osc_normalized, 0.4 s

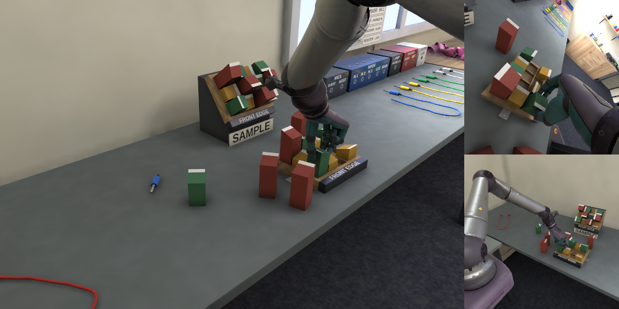R 553 -87 84, -1 0 -100, -2 -100 0, 33, tips 15 22 124, 23 70 125, 6 70 125, -10 43 56, -22 42 51. Base. Camera 96 614 502, 65 -60 -46, -67 -74 0

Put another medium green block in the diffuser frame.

[0.004, -0.010, -0.046, -0.013, -0.003, 0.001, 0.62, 0.000, 0.000, 0.000, 0.000, 0.000, 0.000, 0.000, 0.000, 0.000, 0.000, 0.000, 0.000, 0.000, 0.000, 0.000, 0.000, 0.000, 0.000]
